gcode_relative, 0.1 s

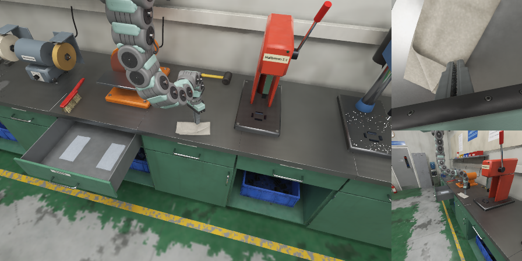R 430 43 872, -2 -10 -99, 11 99 -10, 5. Base. Camera -257 -671 1876, 46 49 -74, 73 -69 0

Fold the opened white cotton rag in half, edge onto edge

G91 G1 X0.0 Y0.0 Z0.0 A0.0 B0.0 C0.0 S7.3
